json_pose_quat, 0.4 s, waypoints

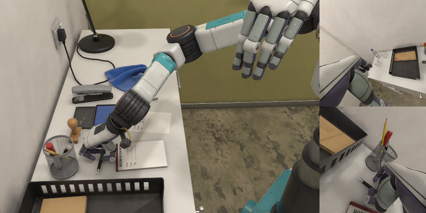R 595 -465 11, 0 0 -100, 64 -77 0, 6, tips 18 30 105, 18 65 105, 6 36 87, -8 32 78, -18 32 71. L 513 -89 482, 0 0 -100, -100 0 0, 93, tips 15 10 122, 21 -103 119, 4 -105 123, -13 -106 119, -28 -102 98. Camera 933 90 724, -57 -53 -63, -68 73 0
{"right": {"position": [0.595, -0.465, 0.011], "rotation": [0.000, -0.940, -0.342, 0.001], "gripper": 0.006, "thumb": [0.018, 0.030, 0.105], "index": [0.018, 0.065, 0.105], "middle": [0.006, 0.036, 0.087], "ring": [-0.008, 0.032, 0.078], "little": [-0.018, 0.032, 0.071]}, "left": {"position": [0.513, -0.089, 0.482], "rotation": [0.000, 0.707, -0.707, -0.001], "gripper": 0.093, "thumb": [0.015, 0.010, 0.122], "index": [0.021, -0.103, 0.119], "middle": [0.004, -0.105, 0.123], "ring": [-0.013, -0.106, 0.119], "little": [-0.028, -0.102, 0.098]}}

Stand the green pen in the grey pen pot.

{"right": {"position": [0.595, -0.465, -0.002], "rotation": [0.000, -0.940, -0.341, 0.000], "thumb": [0.018, 0.029, 0.104], "middle": [0.006, 0.036, 0.086], "ring": [-0.008, 0.031, 0.078], "little": [-0.018, 0.033, 0.071]}}
